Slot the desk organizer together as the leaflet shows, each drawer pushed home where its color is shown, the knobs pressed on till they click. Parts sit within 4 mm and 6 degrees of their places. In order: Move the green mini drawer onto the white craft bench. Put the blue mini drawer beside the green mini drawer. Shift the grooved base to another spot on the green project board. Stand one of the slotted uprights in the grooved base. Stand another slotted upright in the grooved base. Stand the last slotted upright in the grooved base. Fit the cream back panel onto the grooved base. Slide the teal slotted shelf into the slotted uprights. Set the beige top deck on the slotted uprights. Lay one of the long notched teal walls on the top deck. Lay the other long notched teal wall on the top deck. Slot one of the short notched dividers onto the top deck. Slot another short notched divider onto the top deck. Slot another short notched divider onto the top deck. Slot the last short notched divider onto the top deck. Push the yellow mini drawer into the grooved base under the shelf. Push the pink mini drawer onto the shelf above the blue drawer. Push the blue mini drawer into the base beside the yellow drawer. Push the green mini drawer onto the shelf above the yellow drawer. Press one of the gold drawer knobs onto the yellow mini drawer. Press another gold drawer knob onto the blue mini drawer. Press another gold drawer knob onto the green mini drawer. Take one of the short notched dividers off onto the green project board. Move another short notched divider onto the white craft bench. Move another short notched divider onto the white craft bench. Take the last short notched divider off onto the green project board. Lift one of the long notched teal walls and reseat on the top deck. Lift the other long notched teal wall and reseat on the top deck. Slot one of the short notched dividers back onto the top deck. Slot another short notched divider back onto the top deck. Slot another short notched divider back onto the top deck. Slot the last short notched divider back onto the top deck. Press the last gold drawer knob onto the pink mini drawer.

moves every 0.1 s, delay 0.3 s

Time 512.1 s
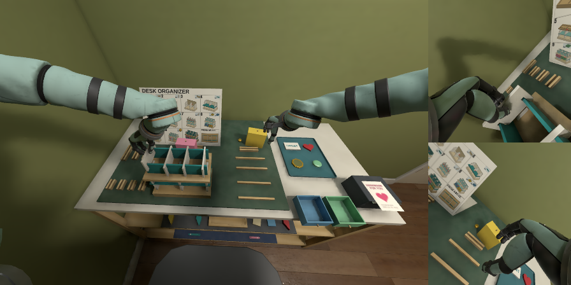C547 R551599349491600500506500600050t513508605i518570606m503570606e598513282 L441595328495600500599505491001t513469604i518455605m503455606e407519299

L500499499501501500500
Lt502487495i499507497m501507496
L500499499500501500500
L499500499
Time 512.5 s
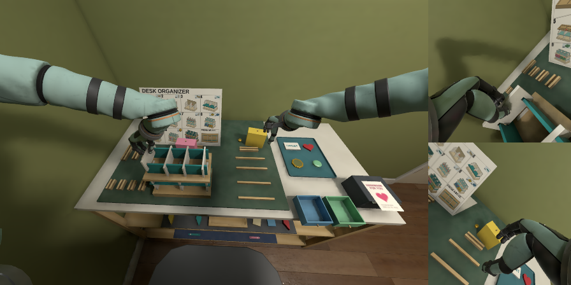C547 R551599349491600500506500600050t513508605i518570606m503570606e598513282 L440595328495600500599505490001t513469604i518455605m503455606e407519299

L499501499
L499501499
L500501499
L500501498
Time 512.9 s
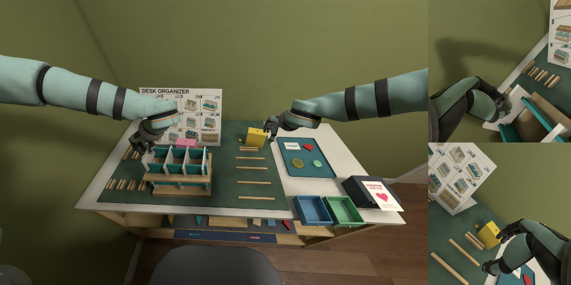C547 R551599349491600500506500600050t513508605i518570606m503570606e598513282 L440596328495600500599505489001t514469604i518455605m504456605e407519299

L500499499
hold
hold
hold
